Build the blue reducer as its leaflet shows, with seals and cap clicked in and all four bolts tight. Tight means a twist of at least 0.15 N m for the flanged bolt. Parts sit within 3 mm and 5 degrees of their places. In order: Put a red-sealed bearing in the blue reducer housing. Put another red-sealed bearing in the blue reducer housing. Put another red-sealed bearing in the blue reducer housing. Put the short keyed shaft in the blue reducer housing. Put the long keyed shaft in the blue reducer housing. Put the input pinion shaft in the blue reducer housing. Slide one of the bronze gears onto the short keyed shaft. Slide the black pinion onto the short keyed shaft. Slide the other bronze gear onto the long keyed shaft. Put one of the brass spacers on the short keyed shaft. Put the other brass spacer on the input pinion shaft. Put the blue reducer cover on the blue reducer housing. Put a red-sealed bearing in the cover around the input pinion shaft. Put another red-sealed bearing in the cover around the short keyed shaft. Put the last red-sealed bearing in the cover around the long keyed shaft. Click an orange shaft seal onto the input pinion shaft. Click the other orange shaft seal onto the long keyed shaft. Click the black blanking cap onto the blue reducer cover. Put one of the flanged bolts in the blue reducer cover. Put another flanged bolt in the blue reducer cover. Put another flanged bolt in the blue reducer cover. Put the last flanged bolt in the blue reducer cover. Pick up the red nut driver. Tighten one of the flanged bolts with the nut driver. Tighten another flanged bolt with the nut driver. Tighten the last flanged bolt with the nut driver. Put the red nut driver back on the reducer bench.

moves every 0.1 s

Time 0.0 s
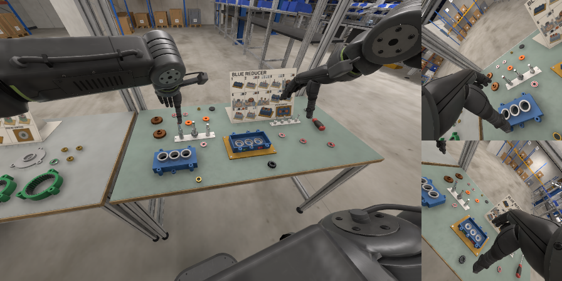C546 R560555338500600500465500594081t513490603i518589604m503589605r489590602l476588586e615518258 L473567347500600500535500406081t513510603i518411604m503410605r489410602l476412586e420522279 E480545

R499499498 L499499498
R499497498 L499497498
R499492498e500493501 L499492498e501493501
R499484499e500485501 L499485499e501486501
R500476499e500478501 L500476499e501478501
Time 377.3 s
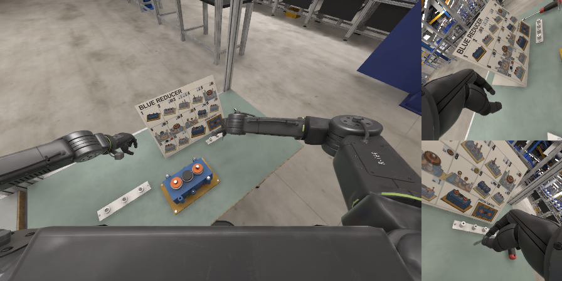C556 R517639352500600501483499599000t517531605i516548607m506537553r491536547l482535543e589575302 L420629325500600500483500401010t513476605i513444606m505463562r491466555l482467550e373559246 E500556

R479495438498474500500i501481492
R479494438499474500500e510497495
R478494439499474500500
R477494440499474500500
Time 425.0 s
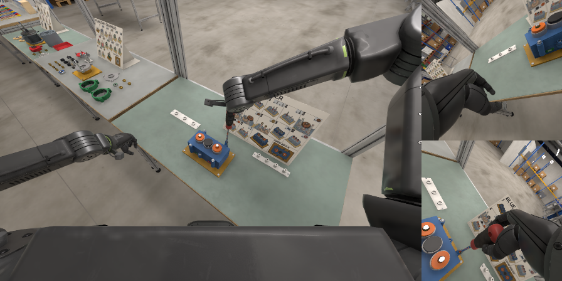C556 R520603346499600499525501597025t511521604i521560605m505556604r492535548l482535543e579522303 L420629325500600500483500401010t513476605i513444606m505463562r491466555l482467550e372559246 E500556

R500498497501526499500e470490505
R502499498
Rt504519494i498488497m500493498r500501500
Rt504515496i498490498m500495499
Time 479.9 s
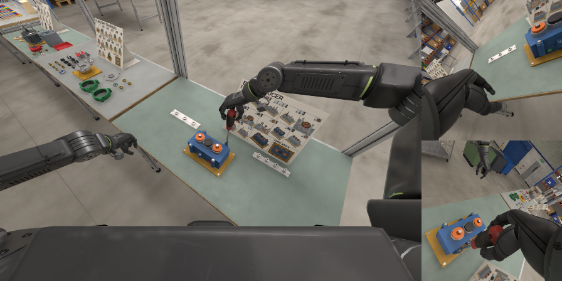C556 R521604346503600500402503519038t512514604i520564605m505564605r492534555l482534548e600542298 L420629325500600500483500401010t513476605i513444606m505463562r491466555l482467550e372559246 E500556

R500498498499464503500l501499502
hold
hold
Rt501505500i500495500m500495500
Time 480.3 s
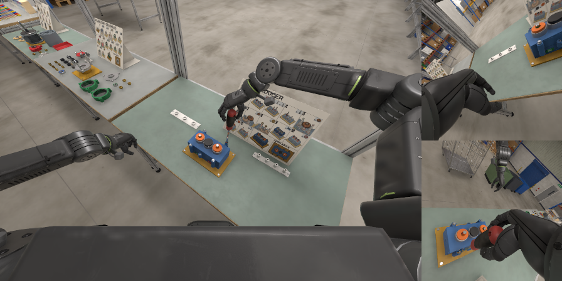C556 R521603346500600500400500496037t512514604i520564605m505564605r492534555l482533550e598548300 L420629325500600500483500401010t513476605i513444606m505463562r491466555l482467550e373559246 E500556

Rt501510500
Rt501504500i500494500m500495500
Rt500498500m501500500
Rt500506499i499496499m500496499
Rt501517496i499494498m500493498r500500497l500500498
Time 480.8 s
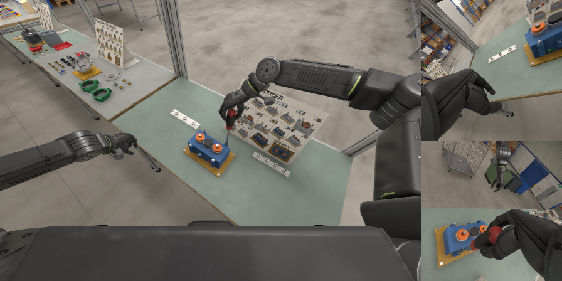C556 R521603346500600500400500496030t512517604i520559606m505560605r492534555l482533550e598548300 L420629325500600500483500401010t513476605i513444606m505463562r491466555l482467550e372559246 E500556

Rt502518496i499494498
Rt501515497l501500498
Rt501515496i499492498m500492497r500500498l501501498
R501498499i499491498r500500498
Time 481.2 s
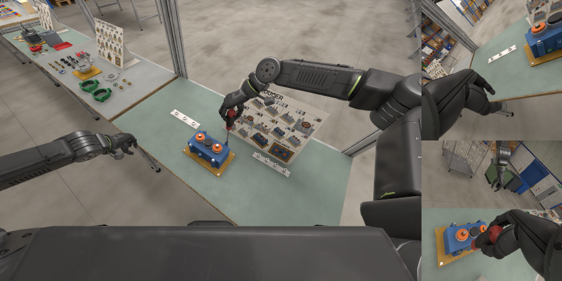C556 R521603346500600500400500496027t513519604i520559605m505559605r492534552l483533547e598548300 L420629325500600500483500401010t513476605i513444606m505463562r491466555l482467550e372559246 E500556

R501497499t501516496r500500498l500500498
R501494499r500500498l500500498
R501492498t502517495m500492497r500500498
R501490498m500491497r500500498l500500498
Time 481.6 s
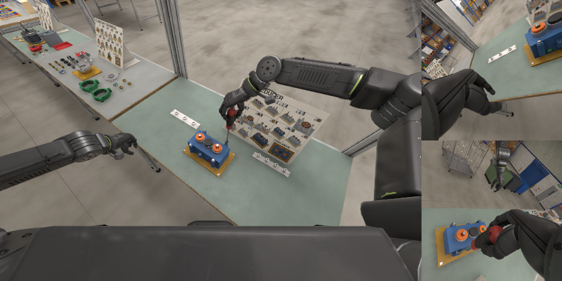C556 R521602346500600500400500496027t512519604i520559605m505559605r492534549l482533545e598548300 L420629325500600500483500401010t513476605i513444606m505463562r491466555l482467550e372559246 E500556

R501489498t502518495r500501498l500501499
R501488499t502519495i498490498l500501499
R501489499t502521494i498489497m500490497
Rr499501499l500501499
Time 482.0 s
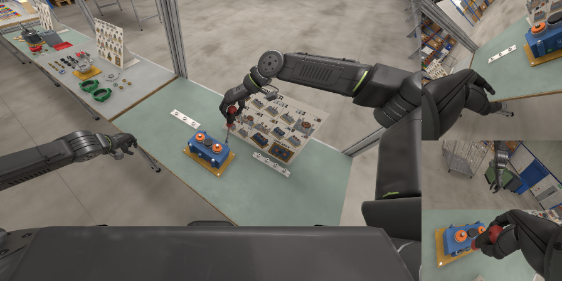C556 R521598346500600500400500496027t513520604i520559605m505559605r492535548l482534543e598546300 L420629325500600500483500401010t513476605i513444606m505463562r491466555l482467550e372559246 E500556

hold
hold
hold
R493490498500496500500e492494505
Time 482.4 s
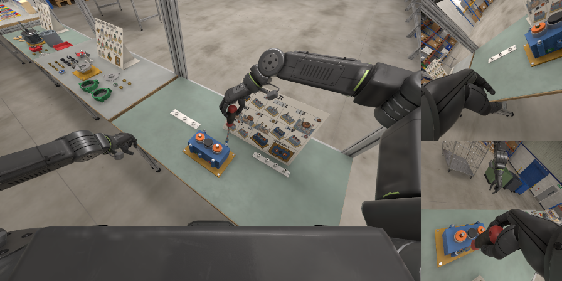C556 R521598346500600500400500496027t513519604i520558605m505559605r491536547l482535543e598546300 L420629325500600500483500401010t513476605i513444606m505463562r491466555l482467550e372559246 E500556

R482482498500490500500e483491510
R465479497500484500500e468493519
R449482497500479500500e453496525
R438488497500477500500e441501528
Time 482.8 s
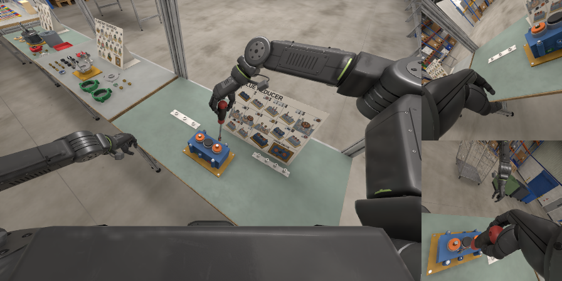C556 R509592346501600500402501478027t513519604i520558605m505559605r491536547l482535543e590544305 L420630325500600500483500401010t513476605i513444606m505463562r491466555l482467550e372559246 E500556

R433493497500476501500e434503526
R432497496500475501500e428506522
R434501495501476501500e424508518
R441507495501478501500e428510511
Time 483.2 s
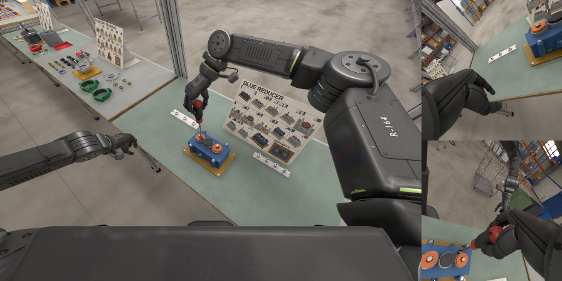C556 R487591345500600500412500452027t513519604i520558605m505559605r491536547l482535543e568545312 L420630325500600500483500401010t513476605i513444606m505463562r491466555l482467550e373559246 E500556

R451513495501481501500
R468516496501486501500
R484515498501491500500
R495511498501495500500
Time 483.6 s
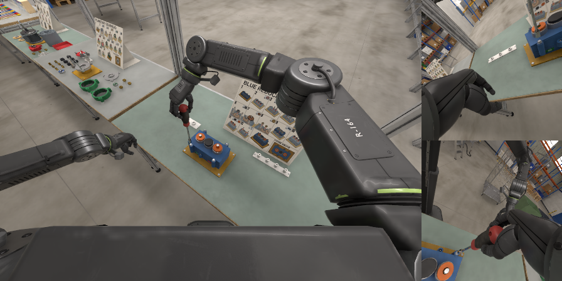C556 R477596344500600500421500439027t513519604i520558605m505559605r491536547l482535543e551549314 L421629325500600500483500401010t513476605i513444606m505463562r491466555l482467550e373559246 E500556

hold
hold
R501500499
hold
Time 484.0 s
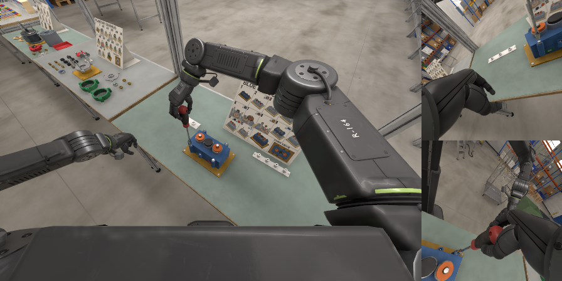C556 R476597344500600500421500438027t513519604i520558605m505559605r491536547l482535543e550550314 L421629325500600500483500401010t513476605i513444606m505463562r491466555l482467550e373559246 E500556

hold
hold
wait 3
R502499498
hold
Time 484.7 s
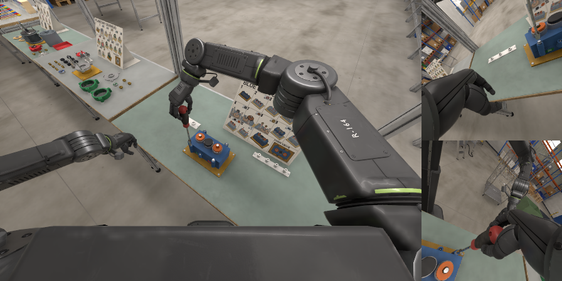C556 R476597344500600500421500438027t513519604i520558605m505559605r491536547l482535543e550550314 L421629325500600500483500401010t513476605i513444606m505463562r491466555l482467550e373559246 E500556

R502499498
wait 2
R502501498500504500500
R502503497500507500500
R502504497500510500500
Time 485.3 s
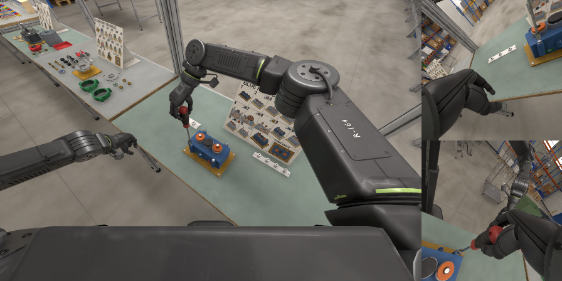C556 R476598344500600500419500441027t513519604i520558605m505559605r491536547l482535543e551550314 L421629325500600500483500401010t513476605i513444606m505463562r491466555l482467550e373559246 E500556

R502504497500511501500
R501503498500512501500
R501503499500511501500
R501502499500508500500
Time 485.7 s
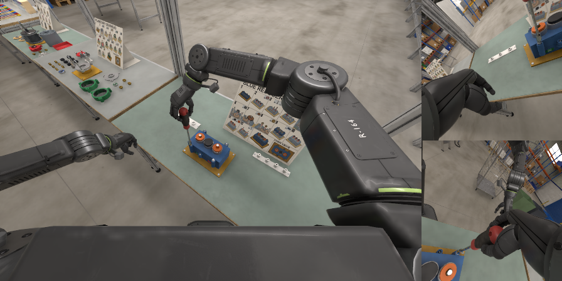C556 R476600344500600500413500451027t513520604i520558605m505559605r491536547l482535543e555550314 L421629325500600500483500401010t513476605i513444606m505463562r491466555l482467550e373559246 E500556

hold
hold
hold
hold
R502499499500502500500
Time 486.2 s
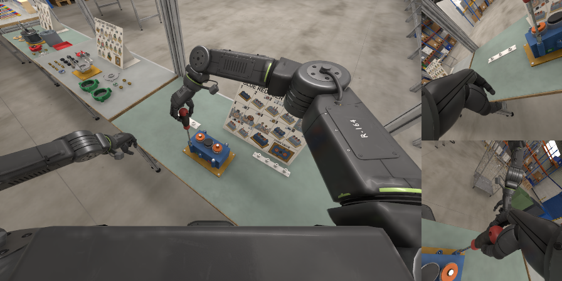C556 R476600344500600500411500455027t513520604i520558605m505559605r491536547l482535543e556550314 L421629325500600500483500401010t513476605i513444606m505463562r491466555l482467550e373559246 E500556

R502500499500505500500
R502501499500507500500
R501501499500507500500
R501501499500508500500
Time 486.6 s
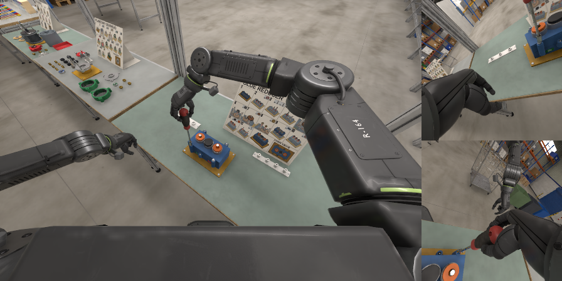C556 R476600344500600500408500460026t513520604i520558605m505559605r491536547l482535543e558550314 L421629325500600500483500401010t513476605i513444606m505463562r491466555l482467550e373559246 E500556

R501500499500509500500
R501500499500512501500e508492499
R501500498500515501500
R502500498500517500500
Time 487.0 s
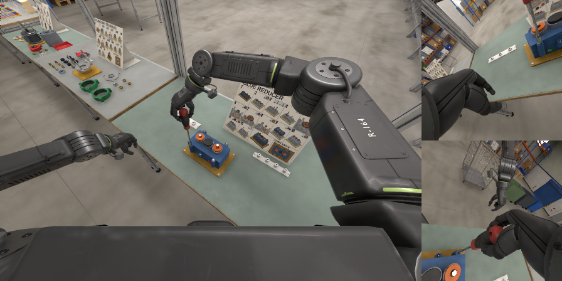C556 R476601344500600500404500472026t512520604i520558605m505559605r491536547l482535543e560548314 L421629325500600500483500401010t513476605i513444606m505463562r491466555l482467550e373559246 E500556

R502501498500518500500
R502501499500518500500
R501500499500517501500
R501499499500508500500
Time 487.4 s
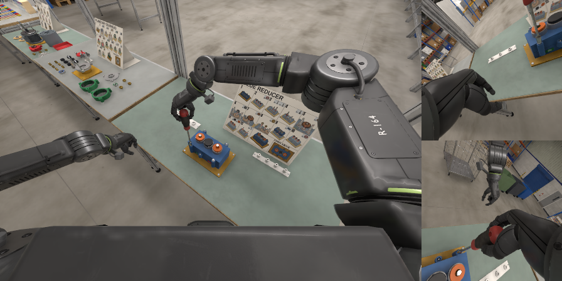C556 R476601344500600500400500492026t512520604i520558605m505559605r491536547l482535543e564544313 L421629325500600500483500401010t513476605i513444606m505463562r491466555l482467550e373559246 E500556

R501500498500498500500
R501501498500493500500
R501502499500493500500
hold
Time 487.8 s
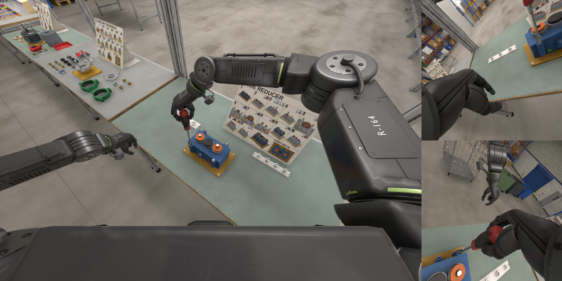C556 R476602344500600500401500489026t512520604i520558605m505559605r491536547l482535543e563546313 L421629325500600500483500401010t513476605i513444606m505463562r491466555l482467550e373559246 E500556

hold
hold
hold
R502499498501522500500t503525492i498488497m500488496
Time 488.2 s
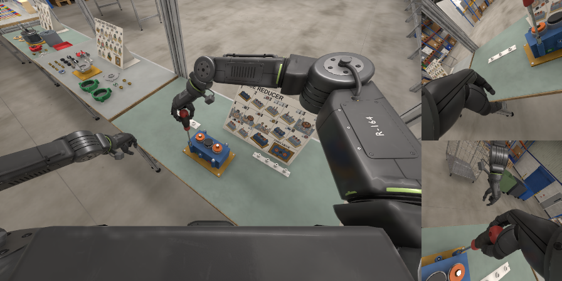C556 R476602344500600500401500489026t512520604i520558605m505559605r491536547l482535543e563546313 L421629325500600500483500401010t513476605i513444606m505463562r491466555l482467550e373559246 E500556

R501500499501542500500t503526491e503455493
R501499498501552500500
R501499497500551501500i498487497e469421480
R502499498500548501500e453424474
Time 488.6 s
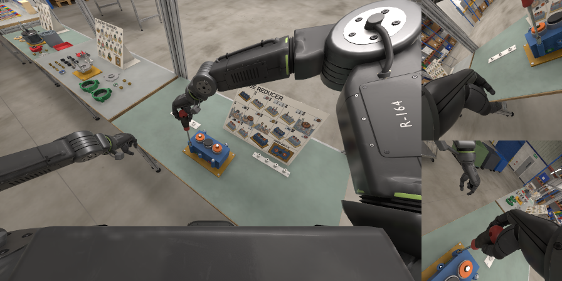C556 R476602344501600500409501542026t512520604i520559605m505559605r491536547l482535543e560529310 L420630325500600500483500401010t513476605i513444606m505463562r491466555l482467550e372559246 E500556

R503500498500546501500e455445477
R503500499500546501500e473476488
R502500499501548501500e490505502
R502500500501554500500e495527513
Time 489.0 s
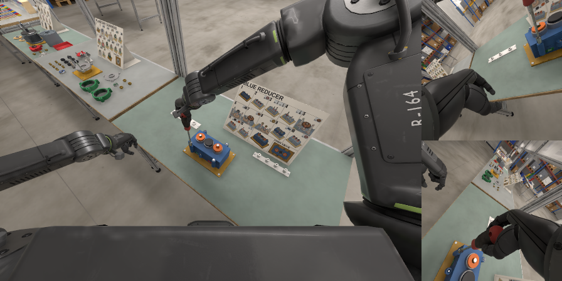C556 R477602344500600499443501582026t512520604i520559606m505559605r491536547l482535543e551516306 L421629325500600500483500401010t513476605i513444606m505463562r491466555l482467550e373559247 E500556

R501499500501561500500e490542518
R501499500501566500500e478542515
R500499498501563500500e472544512
R500499497501545499500
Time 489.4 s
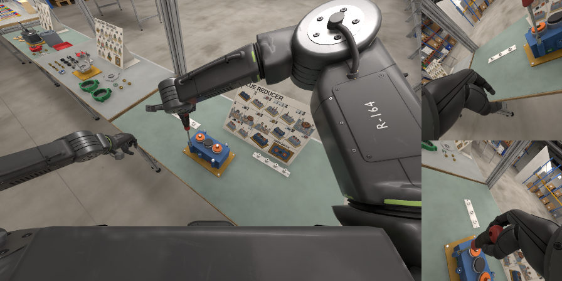C556 R476602345499600500508500600026t512521604i520559606m506559605r491536547l482535543e546528310 L421630325500600500483500401010t513476605i513444606m505463562r491466555l482467550e373559246 E500556

hold
hold
R503499498500503500500
hold
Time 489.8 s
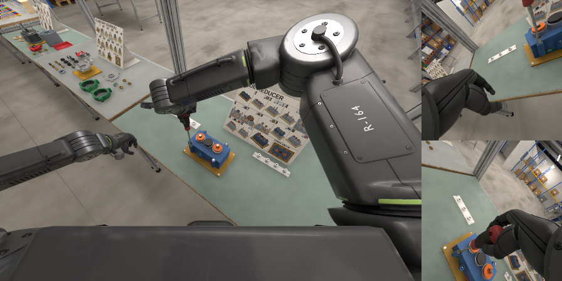C556 R477602344500600500522500598026t512521604i520559606m506559605r491536547l482535543e543532311 L421629325500600500483500401010t513476605i513444606m505463562r491466555l482467550e373559246 E500556

hold
hold
Rt505525492i498486496m499487495
hold
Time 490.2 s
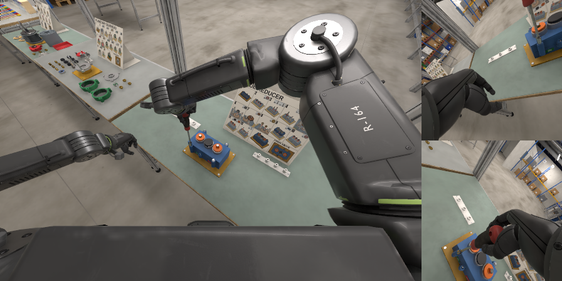C556 R476602344500600500522500597026t512521604i521559606m505559605r491536547l482535543e543533311 L421629325500600500483500401010t513476605i513444606m505463562r491466555l482467550e373559246 E500556

R501500499
hold
hold
hold
R501500499500498500500t502518495i498490497m500491497e502506502
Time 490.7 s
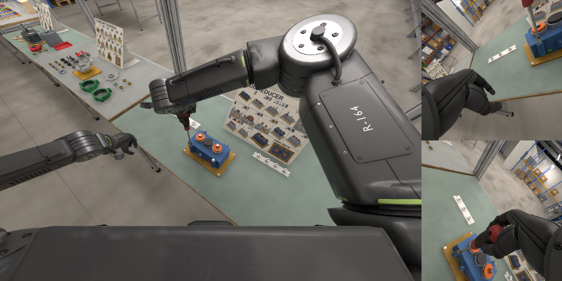C556 R476602345500600500522500598025t513521604i521559606m504558605r491536547l482535543e543533311 L421629325500600500483500401010t513476605i513444606m505463562r491466555l482467550e373559246 E500556

R501500499500496500500t501505499i499497499m500497499e505509503
R501500499500495500500t500499500i500501500m500501500e507512504
R501500499500491500500t500499500i500501500m500502500e510511504
R502500500500474500500t500499500i500502500m500502500
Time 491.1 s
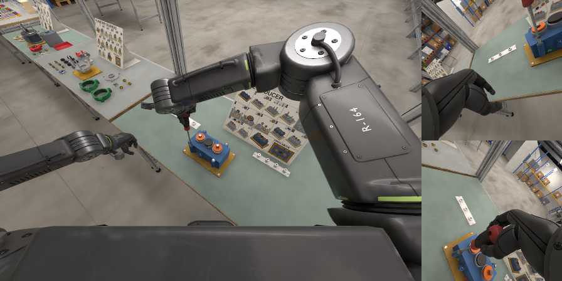C556 R476602345500600500517500599029t513518604i521560606m504560605r491536547l482535543e545536312 L421630325500600500483500401010t513476605i513444606m505463562r491466555l482467550e373559247 E500556

R501500499500455500500t500498500i500502500m500502500e537503503
R502500499500440500500t500495500i500505500m500505500r500500501l500500501
R502500498500433501500i500503500m501505500l500499503e548502499
R502499498500431501500t499498500i499501500m501502500r500499505
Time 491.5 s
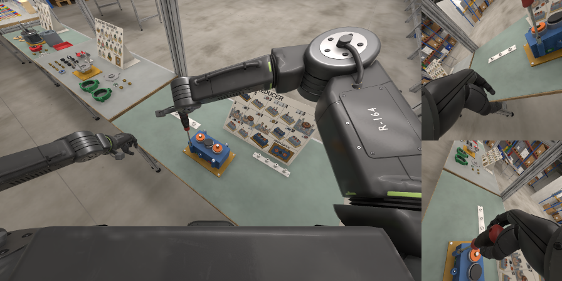C556 R476603344501600499461501592038t513514604i521565606m504564605r491536548l482535544e558537313 L421630325500600500483500401010t513476605i513444606m505463562r491466555l482467550e373559246 E500556

R502498499500432502500r500499503l501498504
R501497500500434502500r501498504l500500503
R500497501500435503500r500498503
R500498501501434503500l500500501
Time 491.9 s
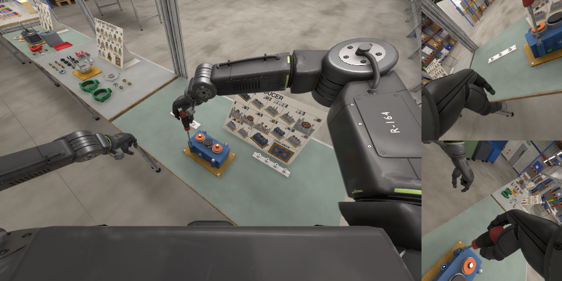C556 R476603344502600499412503548038t512514604i520564606m505564605r492534552l482534548e566542313 L420629325500600500483500401010t513476605i513444606m505463562r491466555l482467550e373559246 E500556

R501498500500432503500r500501502l501499502
R501499499499431502500r500501501l500500501e464536505
R500499498499430502500t500501500i500498500m500499500r500501501l500499501e447522503
R499498497499444503500t500505500i500494500m500495500r500500501e449505502
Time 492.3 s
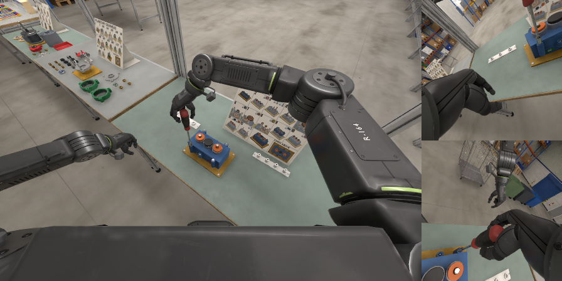C556 R476603345502600501406502466037t512514604i520564606m505564605r492534555l482533549e558554314 L420629325500600500483500401010t513476605i513444606m505463562r491466555l482467550e372559246 E500556

R499497497499463502500
R501498498500480501500t500505500i500494500m500495500
R502498498500490500500t500504500i500495500m500495500e487495498
R503499499501511500500t500501500i500498500m500499500
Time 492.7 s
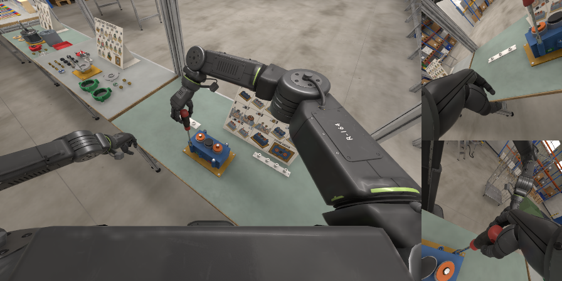C556 R476602344500600500423499436027t513518605i520558606m505558605r492534556l482532550e549554314 L421629325500600500483500401010t513476605i513444606m505463562r491466555l482467550e373559246 E500556

R502500499501537499500t501512497i499494498m500496498r500500499l501501499
R502500499500558499500t502522493i498489496m500492496r500500497l501501498
R502499498500569500500t503526491i498486496m500490496e544464496
R501498497500568502500i498486496r500500497l500500498
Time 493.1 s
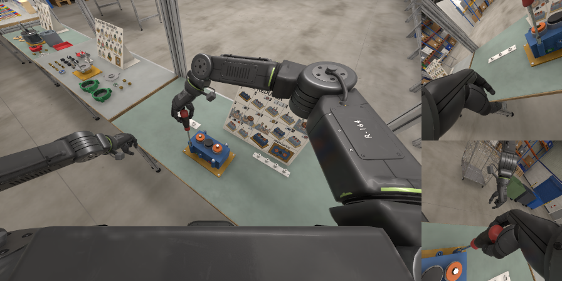C556 R476603345503600501402503483023t512521604i520557605m505556604r492534553l482533548e561549314 L421630325500600500483500401010t513476605i513444606m505463562r491466555l482467550e373559246 E500556

R501498497500562503500i498485495m499489496l500500498
R501498497500557503500r500500498e492440488
R501499497500554502500t504525491r500500498l501501498e486458491
R501499497500554501500e488485497
